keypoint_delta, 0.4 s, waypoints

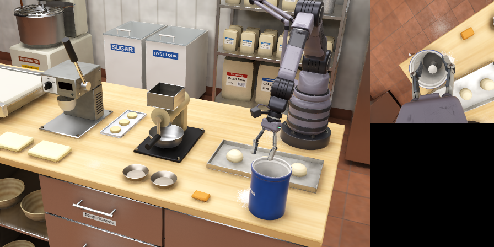R 247 687 1173, -25 93 -28, -76 -1 64, 47. Camera 1801, 1 45 89, 100 -2 0

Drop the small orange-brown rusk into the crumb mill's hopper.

R426526559476479469469474461
